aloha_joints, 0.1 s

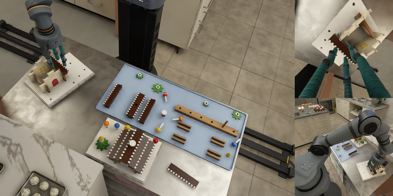R joints -36 67 52 92 -11 42 66, 542 -115 96, 0 0 -100, 96 -29 0, 44. Torso joints 854. Base. Camera 1063 495 1008, -50 -15 -85, -42 90 8
[-0.634, 1.163, 0.914, 1.599, -0.189, 0.737, 1.147, 0.34, 0.854, 0.000, 0.000, 0.000]

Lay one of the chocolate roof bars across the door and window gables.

[-0.635, 1.165, 0.916, 1.600, -0.187, 0.733, 1.147, 0.44, 0.853, 0.000, 0.000, 0.000]
